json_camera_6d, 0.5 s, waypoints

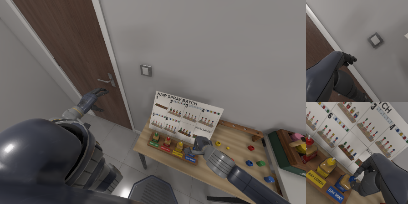R 244 264 585, 0 66 75, 23 -73 65, 4, tips 15 33 124, 16 59 126, 6 44 64, -10 42 58, -22 41 52. L -286 -6 596, 27 -1 96, -27 96 9, 96, tips 15 12 123, 21 -106 124, 4 -106 125, -13 -107 122, -28 -104 102. Base. Camera 731, 0 -67 -74
{"right": {"position": [0.244, 0.264, 0.585], "rotation": [-0.974, -0.169, 0.150, 0.226, -0.729, 0.646], "gripper": 0.004, "thumb": [0.015, 0.033, 0.124], "index": [0.016, 0.059, 0.126], "middle": [0.006, 0.044, 0.064], "ring": [-0.010, 0.042, 0.058], "little": [-0.022, 0.041, 0.052]}, "left": {"position": [-0.286, -0.006, 0.596], "rotation": [0.925, 0.282, -0.255, -0.268, 0.959, 0.088], "gripper": 0.096, "thumb": [0.015, 0.012, 0.123], "index": [0.021, -0.106, 0.124], "middle": [0.004, -0.106, 0.125], "ring": [-0.013, -0.107, 0.122], "little": [-0.028, -0.104, 0.102]}, "base": [0.000, 0.000, 0.000]}

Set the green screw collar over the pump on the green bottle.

{"right": {"position": [0.264, 0.247, 0.547], "rotation": [-0.985, -0.130, 0.115, 0.174, -0.737, 0.654], "gripper": 0.013, "thumb": [0.015, 0.027, 0.124], "index": [0.015, 0.067, 0.125], "middle": [0.006, 0.043, 0.072], "ring": [-0.010, 0.040, 0.064], "little": [-0.022, 0.040, 0.055]}, "left": {"position": [-0.286, -0.006, 0.596], "rotation": [0.925, 0.283, -0.254, -0.269, 0.959, 0.089], "gripper": 0.096, "thumb": [0.015, 0.012, 0.123], "index": [0.021, -0.106, 0.124], "middle": [0.004, -0.106, 0.125], "ring": [-0.013, -0.107, 0.122], "little": [-0.028, -0.104, 0.102]}, "base": [0.000, 0.000, 0.000]}
